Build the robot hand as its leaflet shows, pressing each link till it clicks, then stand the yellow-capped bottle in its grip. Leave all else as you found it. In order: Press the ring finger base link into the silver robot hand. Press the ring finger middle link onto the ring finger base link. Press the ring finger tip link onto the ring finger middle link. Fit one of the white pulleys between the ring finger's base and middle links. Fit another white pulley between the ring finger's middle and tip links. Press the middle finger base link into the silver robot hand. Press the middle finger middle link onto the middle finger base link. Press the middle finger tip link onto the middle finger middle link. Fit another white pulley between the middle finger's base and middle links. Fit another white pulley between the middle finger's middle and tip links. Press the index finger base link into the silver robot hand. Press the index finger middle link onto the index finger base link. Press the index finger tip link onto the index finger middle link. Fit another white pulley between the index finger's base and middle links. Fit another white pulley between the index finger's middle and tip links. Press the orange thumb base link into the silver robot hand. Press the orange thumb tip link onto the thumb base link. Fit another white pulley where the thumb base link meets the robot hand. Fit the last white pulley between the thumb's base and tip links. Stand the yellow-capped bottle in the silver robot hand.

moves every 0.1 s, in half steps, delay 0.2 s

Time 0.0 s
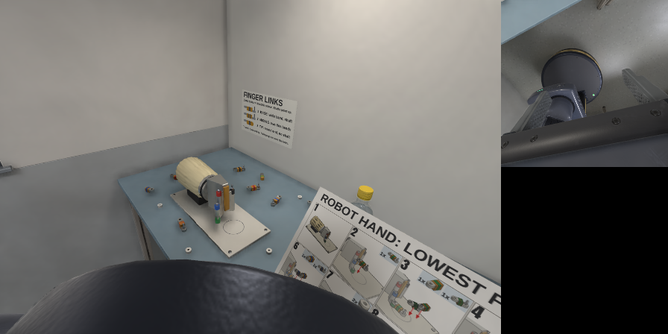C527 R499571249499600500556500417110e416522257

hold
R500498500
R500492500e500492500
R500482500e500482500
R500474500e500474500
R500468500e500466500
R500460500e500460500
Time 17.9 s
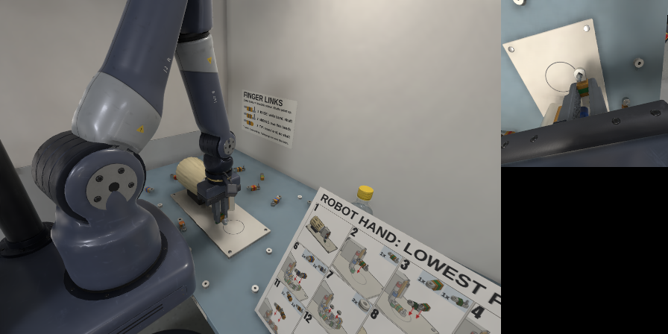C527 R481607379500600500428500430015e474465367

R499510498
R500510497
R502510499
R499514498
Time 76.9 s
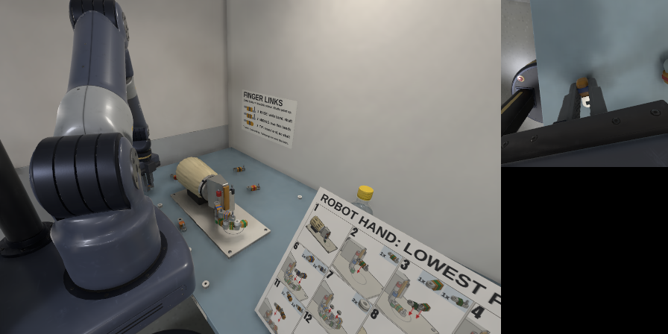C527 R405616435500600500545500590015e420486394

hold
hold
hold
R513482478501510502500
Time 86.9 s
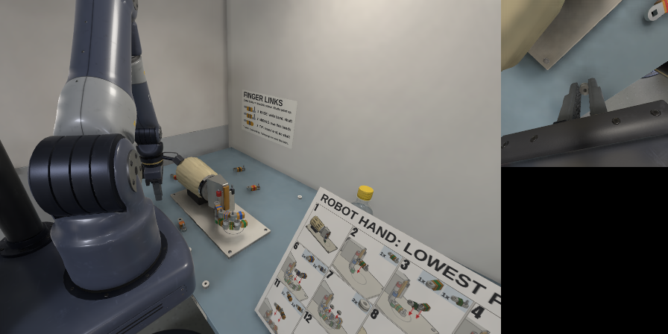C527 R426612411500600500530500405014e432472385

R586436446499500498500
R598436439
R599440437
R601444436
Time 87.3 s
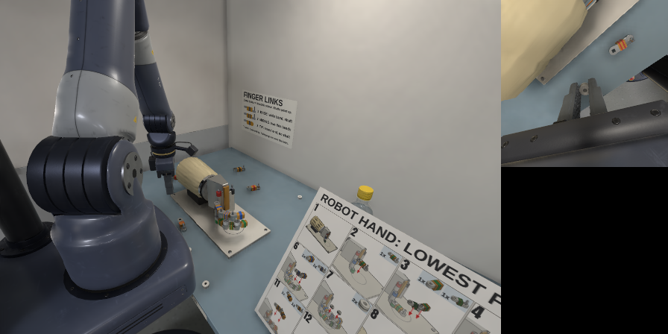C527 R446596399499600500530501405014e444460369

R604446433500500497500
R604454433
R605466432
R593496440
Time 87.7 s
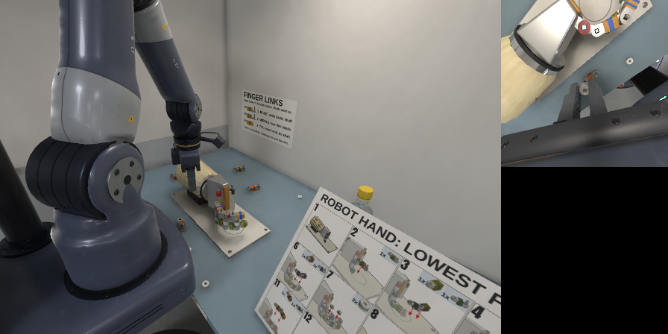C527 R468585386499600501530501405014e453452350

R577522451
R547536472
R521536487
R506522498
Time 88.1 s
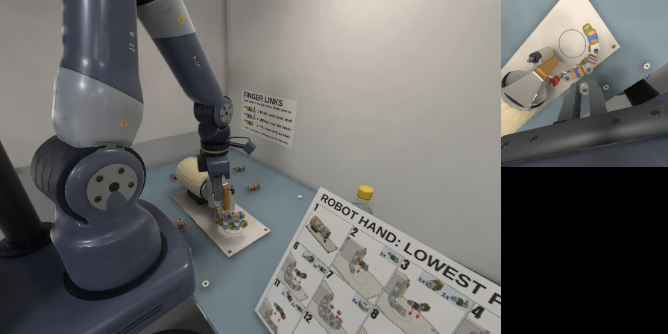C527 R482590378499600501530501405014e462453348

hold
hold
hold
R500502497
R500508497
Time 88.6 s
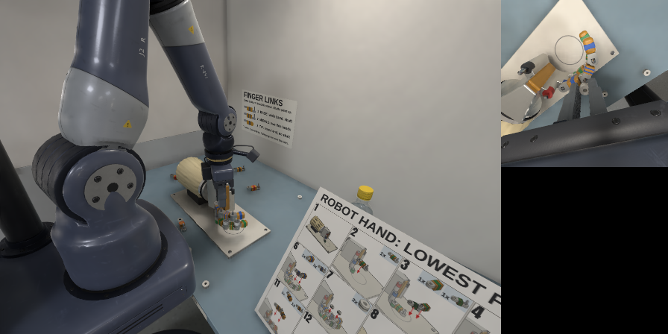C527 R482592378500600500530500405014e464455351

R502510499
R502510499
R502512499
R499512498
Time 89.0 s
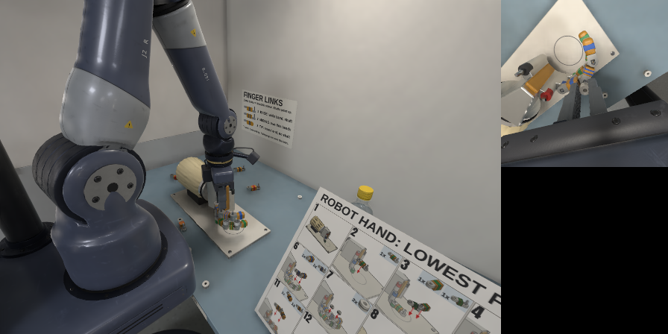C527 R483594377500600500530500405014e466456353

R500510500
R500510500
R499512498
R499512498
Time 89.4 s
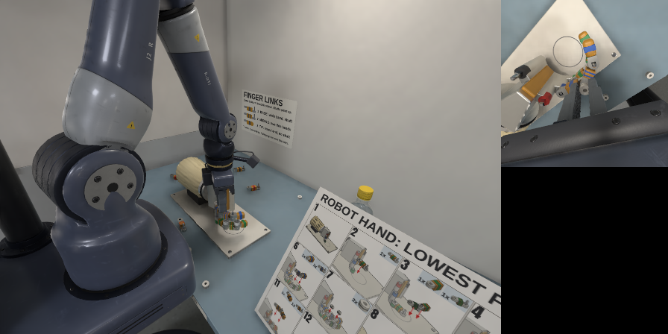C527 R483597377500600500530500405014e467457355

hold
R499502498
hold
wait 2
R502500499500500500515
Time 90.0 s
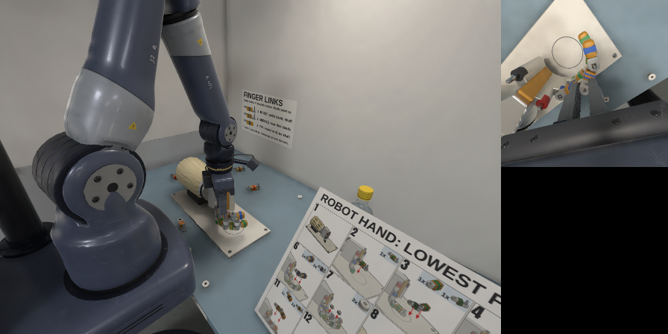C527 R483598377500600500530500405014e468458357

R502500499500500500512
hold
R499498498
R499494498
R502476499
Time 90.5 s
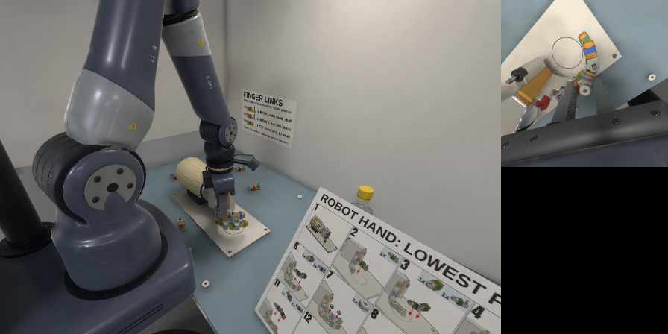C527 R483598377500600500530500405026e468458357

R509452498500504500500
R540430491500514500500
R579420487500522500500
R605430483500528500500
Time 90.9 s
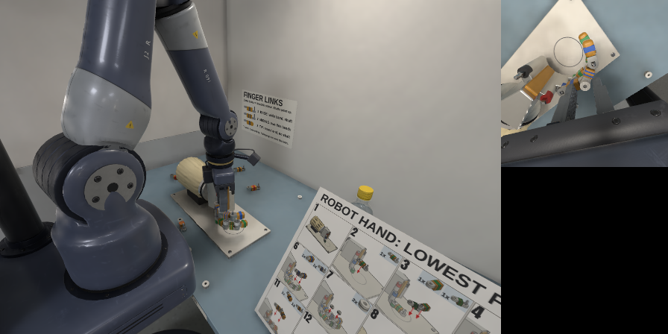C527 R484590377500600500527500404026e463453347

R617446483500532500500
R625456479500536500500
R625462476499538498500
R624464472497542500500
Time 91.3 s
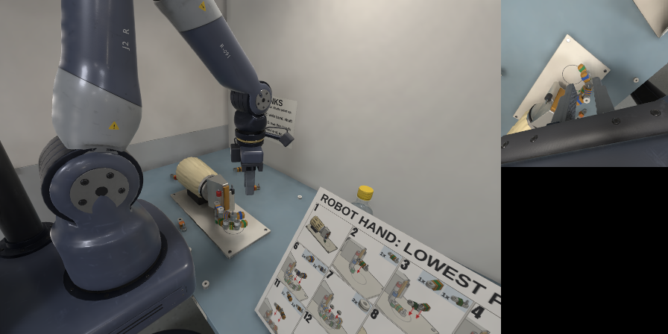C527 R508576374500600501505501400026e466452340

R623464465497544500500
R621464459499544498500
R617462451502546499500
R614462446500548500500
